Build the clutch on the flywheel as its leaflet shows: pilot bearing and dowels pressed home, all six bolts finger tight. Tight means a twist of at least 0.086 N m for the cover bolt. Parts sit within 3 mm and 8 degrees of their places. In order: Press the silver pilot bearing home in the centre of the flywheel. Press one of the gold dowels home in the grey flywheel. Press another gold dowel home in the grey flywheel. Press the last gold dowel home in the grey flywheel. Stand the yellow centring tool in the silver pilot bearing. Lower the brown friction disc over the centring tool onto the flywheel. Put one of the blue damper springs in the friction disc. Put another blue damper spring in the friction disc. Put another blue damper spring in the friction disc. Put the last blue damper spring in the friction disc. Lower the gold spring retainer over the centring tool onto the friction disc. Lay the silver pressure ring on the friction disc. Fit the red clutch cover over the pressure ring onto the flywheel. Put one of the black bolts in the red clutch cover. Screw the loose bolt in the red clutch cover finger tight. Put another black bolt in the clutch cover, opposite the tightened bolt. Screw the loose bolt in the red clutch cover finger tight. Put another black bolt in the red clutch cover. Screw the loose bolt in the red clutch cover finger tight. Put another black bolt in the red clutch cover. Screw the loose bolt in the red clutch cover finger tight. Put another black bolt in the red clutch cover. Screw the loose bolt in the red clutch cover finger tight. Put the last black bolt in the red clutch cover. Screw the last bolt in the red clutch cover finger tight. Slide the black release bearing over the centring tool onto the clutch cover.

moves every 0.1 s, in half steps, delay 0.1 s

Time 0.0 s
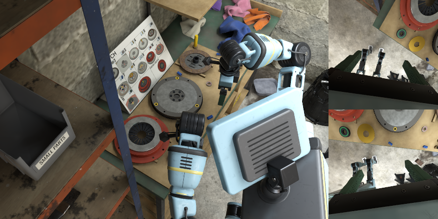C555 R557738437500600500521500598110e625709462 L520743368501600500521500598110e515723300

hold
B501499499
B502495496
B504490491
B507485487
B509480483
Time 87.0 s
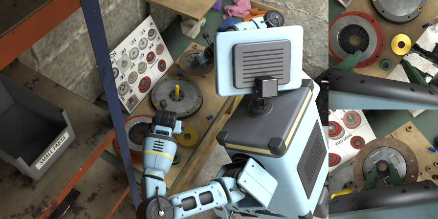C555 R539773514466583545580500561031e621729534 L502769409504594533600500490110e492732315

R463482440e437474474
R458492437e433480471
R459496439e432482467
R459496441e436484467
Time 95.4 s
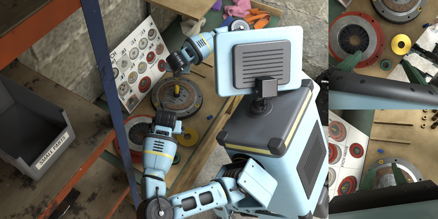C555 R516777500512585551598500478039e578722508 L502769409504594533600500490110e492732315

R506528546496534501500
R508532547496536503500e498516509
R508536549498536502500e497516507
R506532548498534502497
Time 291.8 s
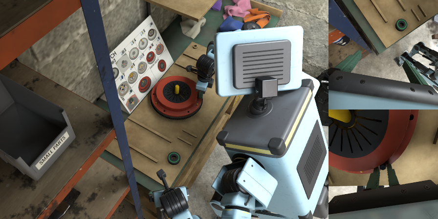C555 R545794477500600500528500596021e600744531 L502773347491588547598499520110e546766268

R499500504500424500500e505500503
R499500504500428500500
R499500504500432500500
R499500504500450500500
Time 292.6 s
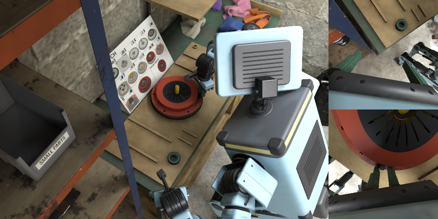C555 R544794479500600500453500588021e601746531 L502773347491588547598499520110e545766268

hold
R500500500
hold
R500500500500506500500
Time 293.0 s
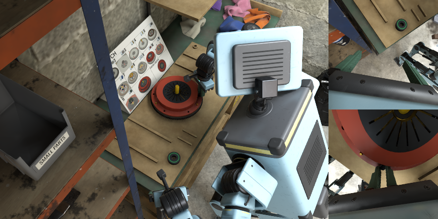C555 R544794479500600500452500588014e601746531 L502773347491588547598499520110e545766268

R500500498500530500500
R502500498500556500500e500490498
R501500496500570500500e500488498
R501500496500574500500e500488498
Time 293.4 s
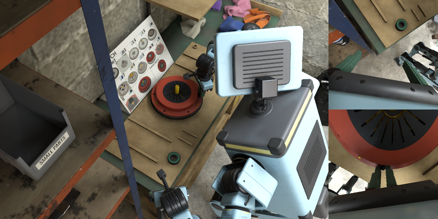C555 R545794478500600500472500596014e601745531 L502773347491588547598499520110e545766268

R501498496500574500500
R501498496500572500500
R499498496500568500500
R499498496500560500500
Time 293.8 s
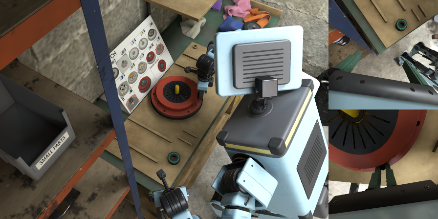C555 R544795477500600500526500596014e601744531 L502773347491588547598499520110e546766268

R499498496500538500500
hold
hold
hold
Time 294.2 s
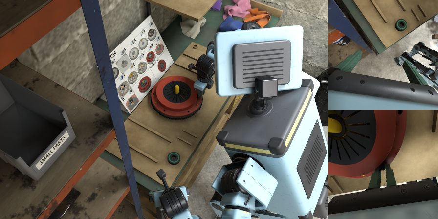C555 R544795477500600500553500585014e600744531 L502773347491588547598499520110e546766268

R500498498500498500515
R500498498500498500507
hold
hold
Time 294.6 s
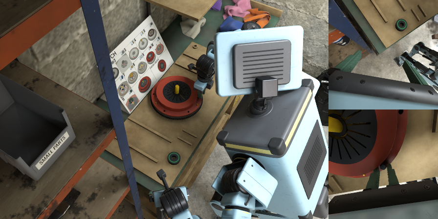C555 R544794477500600500553500585021e600743530 L502773347491588547598499520110e546765268

R500500502500484500500
R503500504500458500500
R503500505500436500500e505500503
R501500506500426500500e502500502
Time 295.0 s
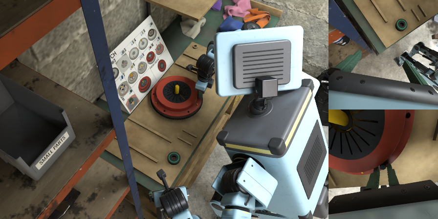C555 R545794477500600500534500594021e600744531 L502773347491588547598499520110e546766268

R499500504500426500500e502504502
R499500504500426500500e500508500
R499502504500428500500e500508502
R499502504500432500500e500506500
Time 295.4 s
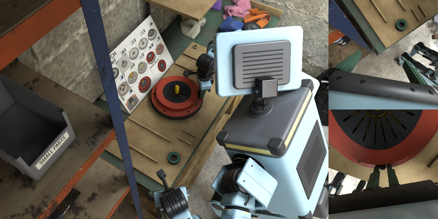C555 R545794478500600500480500598021e601745531 L502773347491588547598499520110e545766268

R500502502502450500500
R500498500500476502500
R502502500500494500500
hold
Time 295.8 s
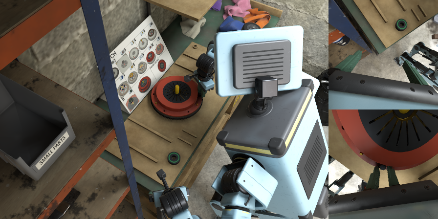C555 R545795479499600500452500588021e601746531 L502773347491588547598499520110e546766268

hold
R500500500500500500479
hold
hold
hold
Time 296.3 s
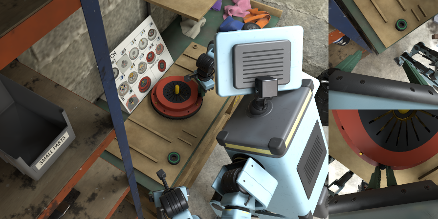C555 R545794479500600500453500588014e601746531 L502773347491588547598499520110e546766268

R500500500500506500500
R500500498500530500500
R502500498500556500500
R501500496500570500500
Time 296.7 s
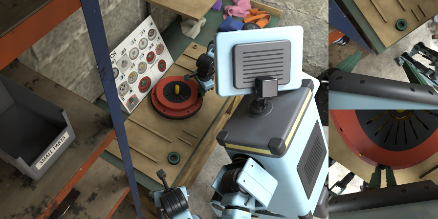C555 R545794479500600500461500592014e601746531 L502773347491588547598499520110e546766268

R501500496500574500500e500490500
R501500496500574500500e500488498
R499500496500574500500e500490498
R499500496500570500500e498492498
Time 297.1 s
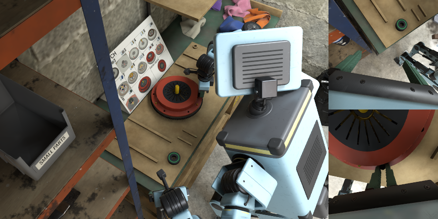C555 R545794478500600500513500599014e601744531 L502773347491588547598499520110e545766268

R499500496500562500500e498494498
R500500498500538500500
R500500500500512500514
R500500500500502500507
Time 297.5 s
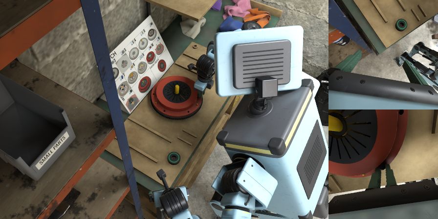C555 R544794477500600500552500585014e600743531 L502773347491588547598499520110e546765268

hold
hold
R500500500500494500500
R500500502500470500500
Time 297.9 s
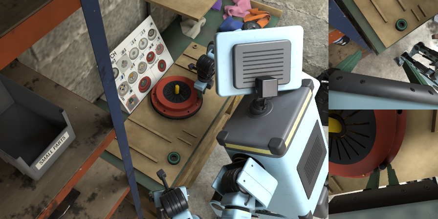C555 R544794477500600500553500585021e600743530 L502773347491588547598499520110e546766268

R501500504500444500500
R501500504500430500500
R501502504500426500500e502504502
R501502504500426500500e502502502
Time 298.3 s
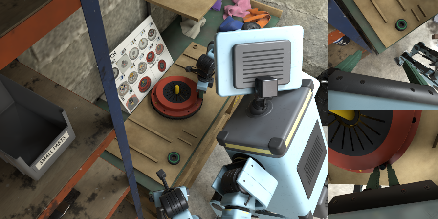C555 R545794478500600500521500598021e600744531 L502773347491588547598499520110e546766268

R501500504500426500500e502504502
R499500504500430500500e500506500
R499498504500440500500
R500500502500464500500
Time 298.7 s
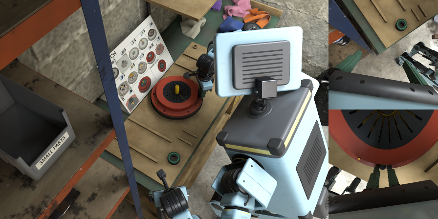C555 R545794478500600500468500595021e601745531 L502773347491588547598500520110e545766268

R500500500500486500500
hold
hold
R500500500500502500479
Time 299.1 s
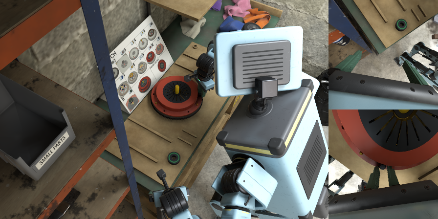C555 R545794479500600500452500588021e601746531 L502773347491588547598499520110e545766268

hold
hold
hold
R500500500500504500500
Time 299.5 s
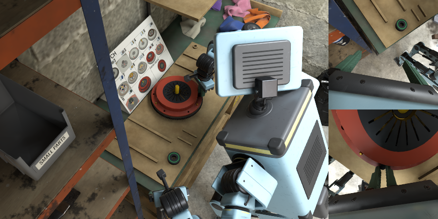C555 R545794479500600500453500588014e601746531 L502773347491588547598499520110e545766268

R500500498500528500500
R501502496500556500500
R501500496500570500500
R499500496500574500500e500488500
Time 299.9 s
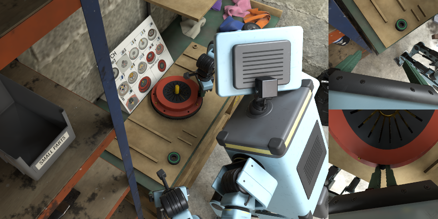C555 R545794478500600500479500598014e601746531 L502773347491588547598499520110e545766268

R499500496500574500500
R499500496500574500500
R499500496500570500500
R497500496500562500500
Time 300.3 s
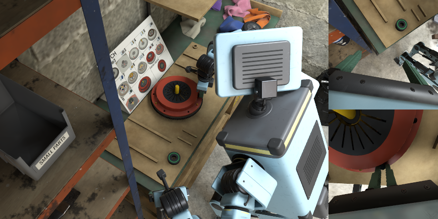C555 R545794477500600500532500595014e601744531 L502773347491588547598499520110e545766268

R498500498500538500500
hold
R500500500
hold
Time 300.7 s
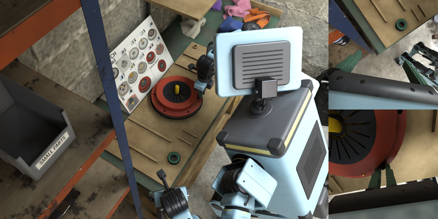C555 R544794477500600500553500585014e600744531 L502773347491588547598499520110e545766268

hold
R500500500500500500514
R500500500500500500507
hold
hold
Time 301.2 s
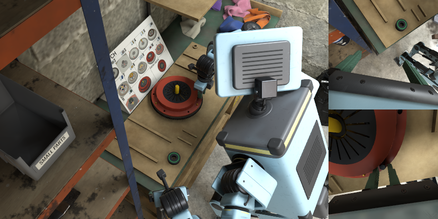C555 R544794477500600500553500585021e600744531 L502773347491588547598499520110e545766268

R500500500500484500500e502494500
R500500502500456500500e502498502
R501500504500436500500e502504502
R501500506500428500500e503504504
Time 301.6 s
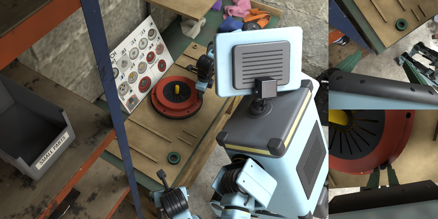C555 R544794477500600500534500594021e600743531 L502773347491588547598499520110e545766268

R501500506500426500500
R501500504500424500500
R500500502500428500500
R499500504500432500500
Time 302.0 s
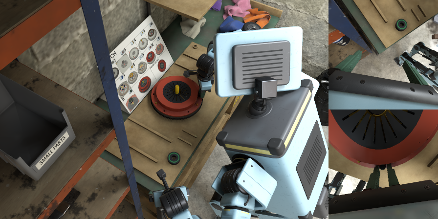C555 R545794478500600500480500598021e601745531 L502773347491588547598499520110e545766268

R499500504500450500500
R500502502500478500500
R500500500500494500500
R500500498
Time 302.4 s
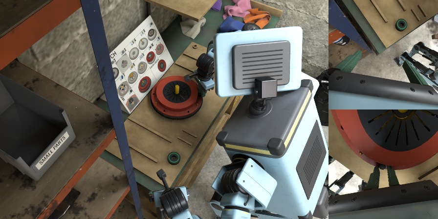C555 R545795479500600500453500588021e601747531 L502773347491588547598499520110e545766268

hold
hold
R500500500500500500479
hold
hold
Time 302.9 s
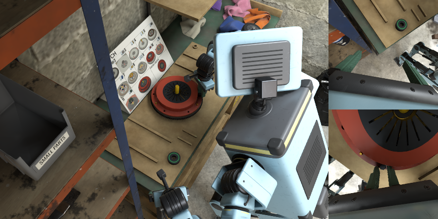C555 R545795479500600500453500588021e601747531 L502773347491588547598499520110e545766268

hold
R502500500500516500500e502492500
R502500498500544500500e500488498
R501500496500564500500
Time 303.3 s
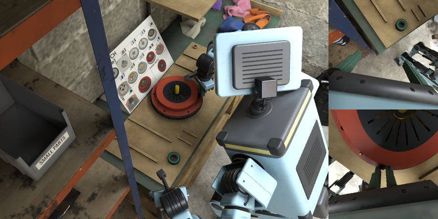C555 R545795479499600500457500590014e601746531 L502773347491588547598499520110e545766268

R501500496500574500500
R499500496500574500500
R499500496500574500500
R499498496500572500500e497488496
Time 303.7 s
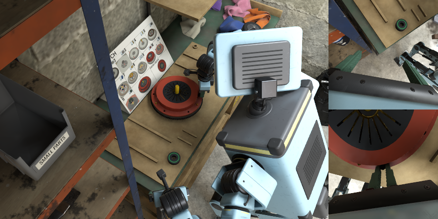C555 R545795478499600500506500600014e601745531 L502773347491588547598499520110e545766269

R499498496500566500500e497486496
R499498496500550500500
R500498498500524500500
R500498500500506500500
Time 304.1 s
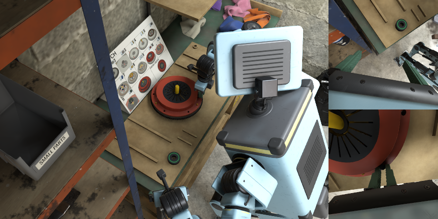C555 R544795477500600500550500586014e600743531 L502773347491588547598499520110e545766268

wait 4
R500496500
hold
hold
R500496500500500500515
R500496500500500500507
